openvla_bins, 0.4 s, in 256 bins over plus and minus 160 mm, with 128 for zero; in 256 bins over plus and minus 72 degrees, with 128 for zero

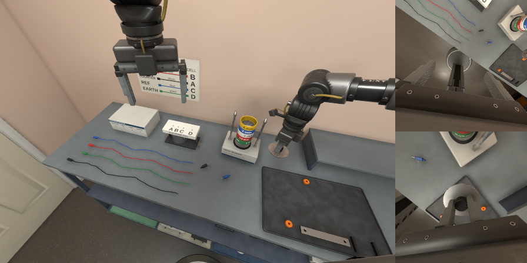R 344 67 659, 0 70 72, 67 -53 52, 27. L -94 -79 371, 0 70 72, 100 -6 6, 110. Base. Camera 740, 0 -70 -72

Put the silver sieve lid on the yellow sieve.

63 64 125 128 128 128 45 128 128 128 128 128 128 255 128 128 128
